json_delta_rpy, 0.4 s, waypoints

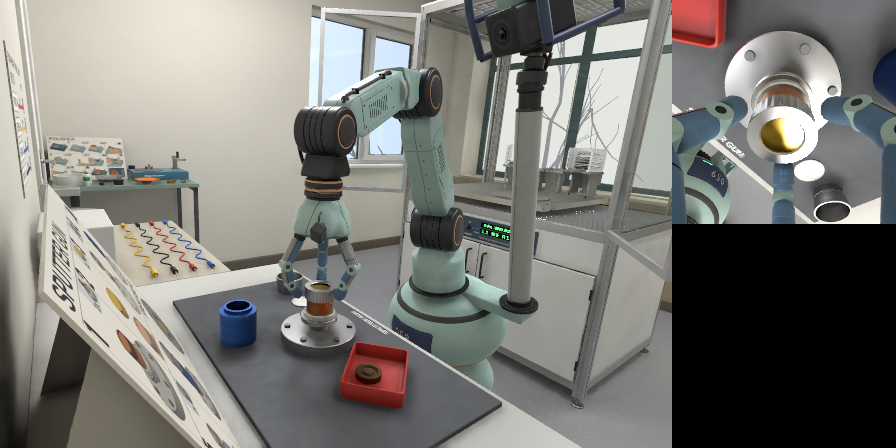R 457 156 103, -1 0 -100, 37 -93 0, 61, tips 0 -38 147, 33 20 146, -34 19 147. Base. Camera 811 653 351, -59 -77 -23, -80 60 5

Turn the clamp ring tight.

{"arm": {"position": {"x": 0.0, "y": 0.1, "z": 0.1}, "rotation": {"roll": 0.4, "pitch": 0.0, "yaw": 48.7}, "thumb": {"thumb_x": 0.0, "thumb_y": 0.2, "thumb_z": 0.0}, "index": {"index_x": 0.0, "index_y": 0.0, "index_z": -0.1}, "middle": {"middle_x": -0.3, "middle_y": 0.5, "middle_z": 0.0}}}
